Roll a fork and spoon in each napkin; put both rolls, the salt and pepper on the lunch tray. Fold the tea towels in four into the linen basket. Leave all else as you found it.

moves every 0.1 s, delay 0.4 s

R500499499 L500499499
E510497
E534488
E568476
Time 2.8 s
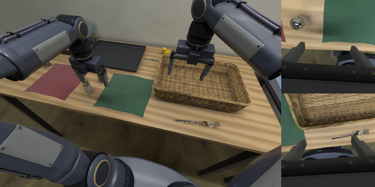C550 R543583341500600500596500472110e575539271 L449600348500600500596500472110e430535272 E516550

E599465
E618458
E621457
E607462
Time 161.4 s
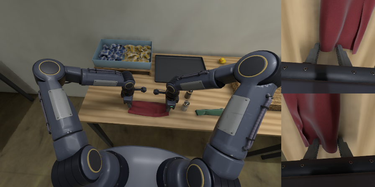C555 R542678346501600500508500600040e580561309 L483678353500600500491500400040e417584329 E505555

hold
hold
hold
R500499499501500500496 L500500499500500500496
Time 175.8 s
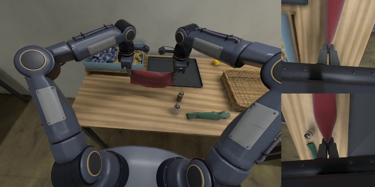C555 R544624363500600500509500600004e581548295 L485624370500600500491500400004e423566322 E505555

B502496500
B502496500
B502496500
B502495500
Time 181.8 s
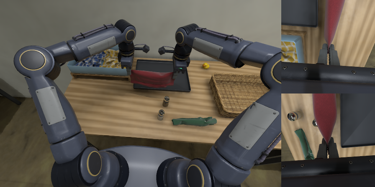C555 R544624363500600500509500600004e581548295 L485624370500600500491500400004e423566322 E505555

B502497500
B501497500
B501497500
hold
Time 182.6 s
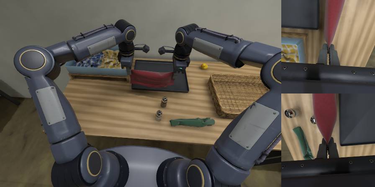C555 R544624363500600500509500600004e581548295 L485624370500600500491500400004e423566322 E505555

hold
hold
hold
hold
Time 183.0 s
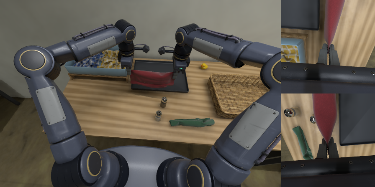C555 R544624363500600500509500600004e581548295 L485624370500600500491500400004e423566322 E505555

B500499500
B501498500
B501498500
B501498500
B501497500
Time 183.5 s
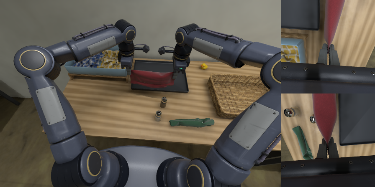C555 R544624363500600500509500600004e581548295 L485624370500600500491500400004e423566322 E505555

B502497500
B502497500
B502497500
B502496500
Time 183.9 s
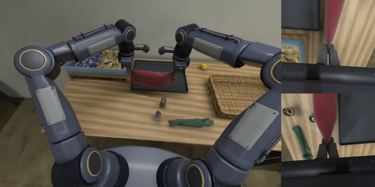C555 R544624363500600500509500600004e581548295 L485624370500600500491500400004e423566322 E505555

B502496500
B502496500
B502495500
B502495500
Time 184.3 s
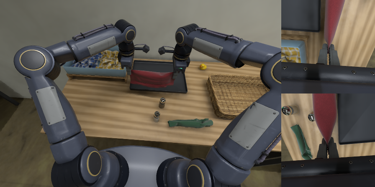C555 R544624363500600500509500600004e581548295 L485624370500600500491500400004e423566322 E505555

B502495500
B502496500
B503495500
B503495500
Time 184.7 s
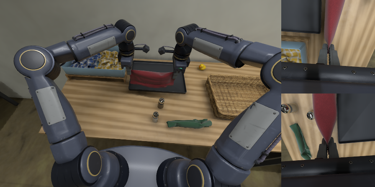C555 R544624363500600500509500600004e581548295 L485624370500600500491500400004e423566322 E505555

B502495500
B502495500
B502495500
B503495500
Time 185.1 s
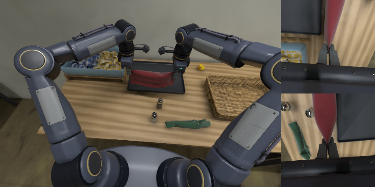C555 R544624363500600500509500600004e581548295 L485624370500600500491500400004e423566322 E505555

B503496500
B502496500
B502496500
B502495500
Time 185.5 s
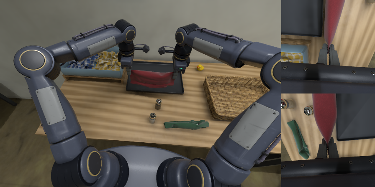C555 R544624363500600500509500600004e581548295 L485624370500600500491500400004e423566322 E505555

B502496500
B502496500
B502496500
B502497500
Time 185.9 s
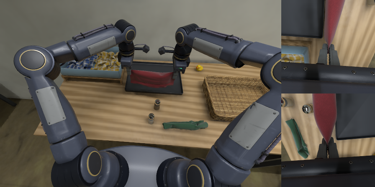C555 R544624363500600500509500600004e581548295 L485624370500600500491500400004e423566322 E505555

B501497500
B501497500
hold
B501498500
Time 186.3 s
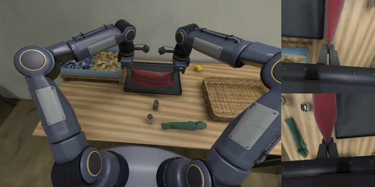C555 R544624363500600500509500600004e581548295 L485624370500600500491500400004e423566321 E505555

hold
B501498500
hold
hold
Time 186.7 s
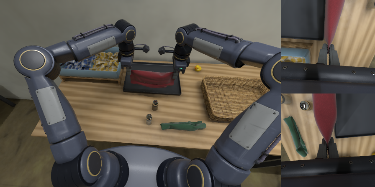C555 R544624363500600500509500600004e581548295 L485624370500600500491500400004e423566322 E505555

hold
hold
B501499500
hold
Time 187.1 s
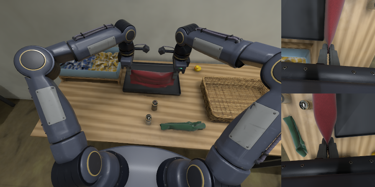C555 R544624363500600500509500600004e581548295 L485624370500600500491500400004e423566322 E505555

B501498500
B501497500
B502496500
B502496500
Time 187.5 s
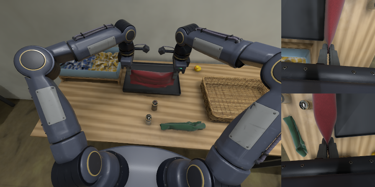C555 R544624363500600500509500600004e581548295 L485624370500600500491500400004e423566322 E505555

B502496500
B502496500
B502496500
B502495500
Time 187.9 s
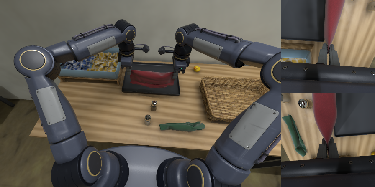C555 R544624363500600500509500600004e581548295 L485624370500600500491500400004e423566322 E505555

B503495500
B503495500
B502496500
B502496500
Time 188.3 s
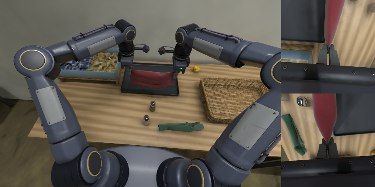C555 R544624363500600500509500600004e581548295 L485624370500600500491500400004e423566322 E505555

B502496500
B502496500
B502496500
B502496500
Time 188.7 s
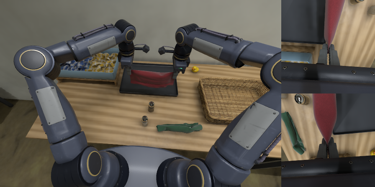C555 R544624363500600500509500600004e581548295 L485624370500600500491500400004e422566321 E505555

hold
B501498500
hold
hold
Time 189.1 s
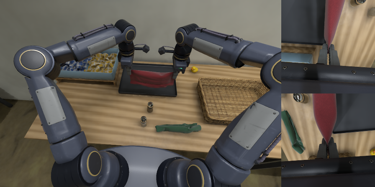C555 R544624363500600500509500600004e581548295 L485624370500600500491500400004e423566322 E505555

B500499500
hold
hold
hold
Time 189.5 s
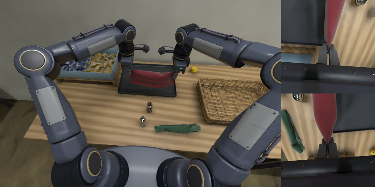C555 R544624363500600500509500600004e581548295 L485624370500600500491500400004e423566322 E505555

hold
hold
R502503513502500500500 L502503512502500500500
R503508528503500500500 L504508526503500500500
R504511535503500500500 L504510533503500500500
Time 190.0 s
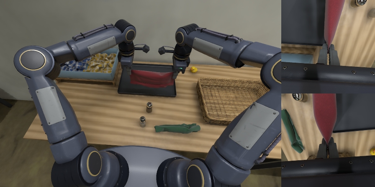C555 R544624363500600500509500600004e581548295 L485624370500600500491500400004e423566322 E505555

R504510535504500499500 L503509533504500499500
R504509533505500499500 L503508531504500499500
R504509533504500500500 L504508531504500500500
R504509534504500500500 L504509531504499500500e517518514
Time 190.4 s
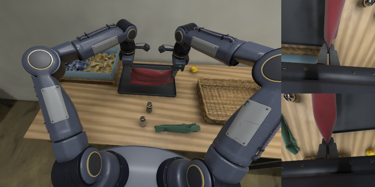C555 R545627373500600503508497600004e579553302 L486627379500600503491503400004e427569326 E505555

R505509533504500499500 L504510531504499499500
R504511528504500499500 L503512527504500499500
R503513523504500500500 L503513522505500500500
R503514520505500500500 L502514520505500500500
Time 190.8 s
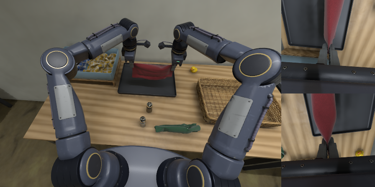C555 R547631388501600508508492599004e576561311 L487631393501600508491508401004e434575331 E505555

R503514520505500499500 L503515520504500500500
R503515520504500499500 L503516521504500499500
R502515520504500500500 L502514520504500499500
R502515520504500500500 L502514520504500500500
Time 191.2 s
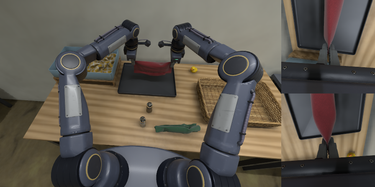C555 R548637399501599513508486599004e573568317 L489637404502599514491514401004e439581335 E505555

R503515519 L502515519504500500500
R501516509 L501516510502500500500
R499516498500500500500 L499516498499500500500
R499515493499500500500 L498516492498500500500
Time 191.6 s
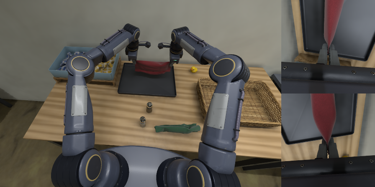C555 R550644408502598519508481598004e570575322 L490644413502598519492519402004e445587337 E505555

R499515492498500500500 L498515492498500500500
R499514490498500500500 L499514491498500500500e496510502
R499513488498500500500 L499513488498500500500e494508502
R499511487498500500500 L499511487497500500500e494505501
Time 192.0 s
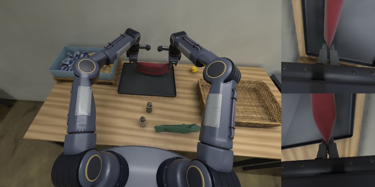C555 R550650410502598519508481598004e569579324 L490650415502598519492519402004e446590338 E505555

R499510487497500501500 L498509487e494503501
R499510487 L499510487498500500500
R498511486498500500500 L498511486497500501500
R499508486497500500500 L498509486497500501500
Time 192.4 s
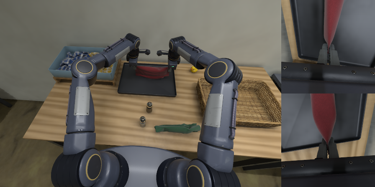C555 R549657405502599515508485598004e571579324 L490657411502599515491515402004e442593339 E505555

R498508485497500500500 L498508485497500500500
R498508484497500500500 L498507484497500500500
R498507483497500500500 L498507483497500500500
R499507483497500501500e507502499 L498508483497500500500
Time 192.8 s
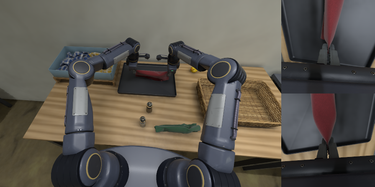C555 R549661401502599512508488599004e573578323 L489661406501599512491512401004e440593338 E505555

R499506484497500501500e507502500 L498507484497500501500
R499505485497500500500 L498506484497500501500
R498504485497500500500 L499504485497500500500
R498504485497500500500 L498503485497500500500
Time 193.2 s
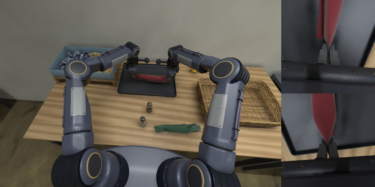C555 R548665394501600507508493599004e575577322 L488665399501600507491507401004e436592338 E505555

R499503485 L499502485e494503499
R498502486498500501500 L498503485498500500500
R498502486497500501500 L498503485497500500500
R498502485497500500500 L498501486497500500500
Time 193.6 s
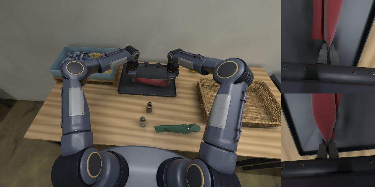C555 R547668388501600503508497600004e576577321 L488668394501600503491503400004e434592337 E505555

R499502485497500500500 L498502485497500501500
R499501485497500500500 L498502485497500501500
R499501486496500501500 L499501486496500500500
R499500491 L499500491
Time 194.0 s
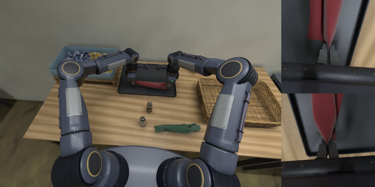C555 R546669382500600499508501600004e578574319 L487669387500600499491499400004e430592336 E505555

R500500496
hold
hold
hold
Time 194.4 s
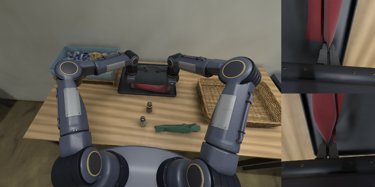C555 R546670377499600495508505600004e579574319 L486670382500600495491495401004e429591336 E505555

R500501499498500500500 L500502499498500501500
R500504499496500500500 L500504499495500501500
R500505499494500500500 L500505500494500501500
R500505499494500501500 L499505501494500501500
R500503502492500501500 L500504503492500501500
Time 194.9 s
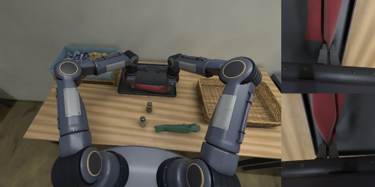C555 R546670377499600494508506600004e579574319 L486670382500600494491494401004e429592336 E505555

R501502504490500501500 L500502505490500501500
R500502505489500501500 L501502505489500501500
R500502505489500501500 L501502505489500502500
R501501507490500501500 L501501507490500502500
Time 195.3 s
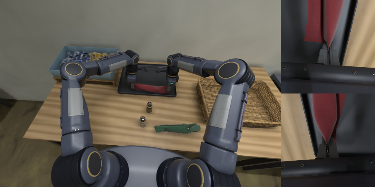C555 R546672377498599485508515599004e577580322 L486673382498599485492485402004e434596338 E505555

R501500508491500501500 L501500508492500501500
R501500509492500501500 L501500509493500501500
R500500507492500500500 L501500507493500501500
R500500503495500500500 L501500502495500501500
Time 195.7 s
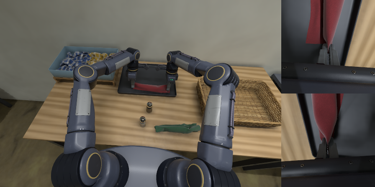C555 R546673379497596471508529595004e573588327 L487673385497596471492471405004e442601340 E505555

R500500499
hold
hold
L499499498
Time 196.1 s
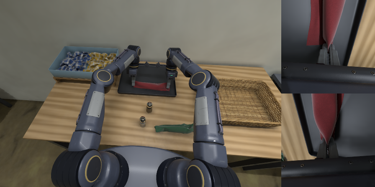C555 R547674383495591458507542590004e562604332 L487674389496591458493458409004e462612341 E505555

hold
L499498497
L499498496
R500499498
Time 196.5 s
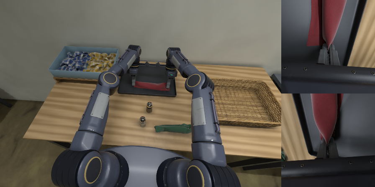C555 R547674383495591458507542590004e562603332 L487674389495591458493458410004e462612341 E505555

hold
hold
R500499499500500500514 L499499498500501500514
R500499499501500500511 L499499499501501500511
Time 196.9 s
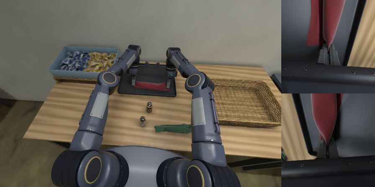C555 R547674383495591458507542590004e562603332 L487673389495591458493458410004e460611341 E505555

R500499499
R500498499501500500513 L500498499501499499518
hold
R500497500501500500508 L500497499501500500508
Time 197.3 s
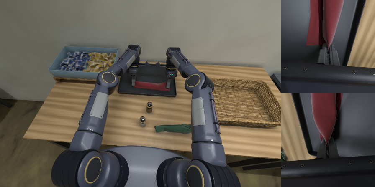C555 R547674383495591458507542591009e562603332 L487673389495591458492458410004e461611341 E505555

R500494502503500500500 L500494501503500500500
R501489504504500499515 L500490504504500500515
R501487504505500499500 L499488505505500499500
R500488505505500500503 L501488504505500499500
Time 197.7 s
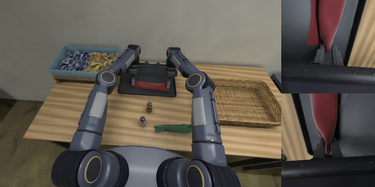C555 R547673384495591459507541591015e562603332 L487673389496591459492459409015e460610341 E505555

R501488504505500500500 L500488504505500499500
R501488503505500499500 L500488503506500500505
R501488502506500499500 L500487502506500500500
R500488502506500499505 L500487502506500499500
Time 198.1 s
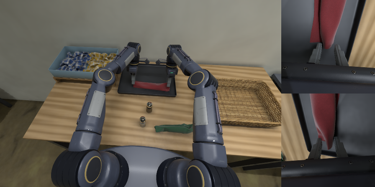C555 R547669387496594466507535594033e564598331 L487669392497594466492465407030e457606341 E505555

R500488502506500500500 L500488502506500499500
R500488502506500500500 L500488502506500499505
R501487502506500499500 L500487502506500499500
R500487502506500499505 L500487501505500499500e491493499
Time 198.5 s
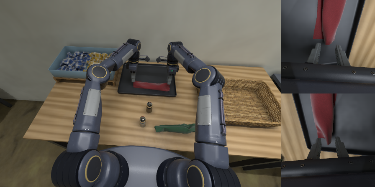C555 R547665388497596472508528596037e566592329 L488664394497596472492472404035e453601341 E505555

R499488499506500499500 L500488499505500499500
R499489495506500500500 L499490495506500499505
R499489493506500500500 L499489493506500499500
R499489493506500499505 L499488493506500499500
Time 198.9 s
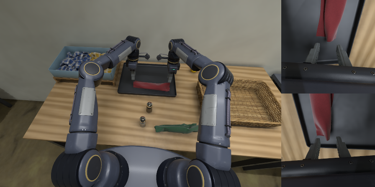C555 R548660390498598481508519598042e568586327 L488659395498598481492481402040e448595340 E505555

R499489493506500499500 L499489493506500499500
R500489493505500500500 L499490493506500500505
R500489493505501500500e509488490 L500489493506500500500
R500490494506500499500e508489490 L500490493505500499500
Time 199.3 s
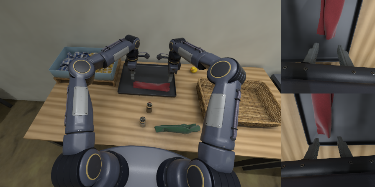C555 R547656388499599490508510599047e572578323 L488656394499599489491489401045e441591338 E505555

R500493496 L499493495503500499500
R499497497501500500505
hold
hold
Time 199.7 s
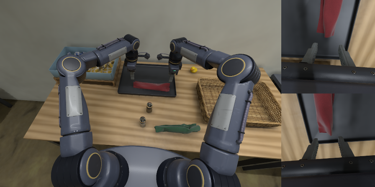C555 R547651386500600499508501600048e576569317 L487651391500600499491499400050e434584335 E505555

R500499499
R500499499500500500505
hold
hold
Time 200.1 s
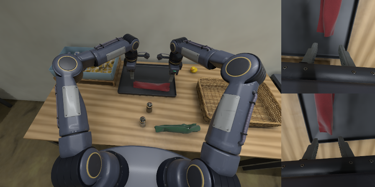C555 R547650385500600500509500600048e577568316 L487650390500600500491500400050e433583334 E505555

hold
hold
R500499499500500500503 L501500500
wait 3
R500499499500500500495
hold
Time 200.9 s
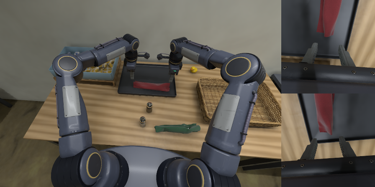C555 R547650385500600500509500600053e577568316 L488650391500600500491500400050e433583334 E505555

hold
R507496483500499500506 L509494484500499500505
R514493468501499500504 L519489468500499500503
R517490460501499500500 L525486460
